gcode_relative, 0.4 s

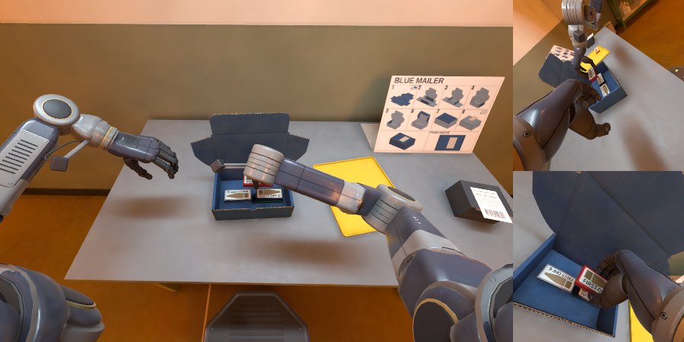R 477 3 131, 0 0 -100, 100 1 0, 39, tips 15 19 124, 21 73 125, 4 73 126, -13 73 121, -27 70 109. L 438 269 202, 0 -14 -99, -2 99 -14, 51, tips 15 -14 124, 21 -80 125, 4 -81 125, -12 -81 122, -28 -83 109. Base. Head 0 53. Camera 108 1 655, 60 0 -80, 0 -100 0

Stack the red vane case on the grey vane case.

T1 G91 G1 X-0.7 Y66.5 Z-31.0 A0.1 B-0.1 C2.3 S23.7
T2 G91 G1 X0.0 Y0.4 Z-0.1 A0.0 B0.0 C0.0 S52.0
